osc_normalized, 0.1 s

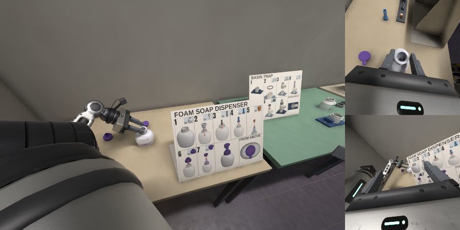R 323 -73 378, 12 99 -7, 90 -14 -40, 110. L 288 440 121, 63 -45 -64, -59 -81 0, 41. Base. Head 43 40. Camera 102 58 527, 56 53 -64, 68 -73 0

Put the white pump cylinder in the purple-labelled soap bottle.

[0.000, 0.000, 0.000, 0.000, 0.000, 0.000, -1.00, 0.000, 0.000, 0.000, 0.000, 0.000, 0.006, -0.08, 0.000, 0.000, 0.000, 0.000, 0.000]
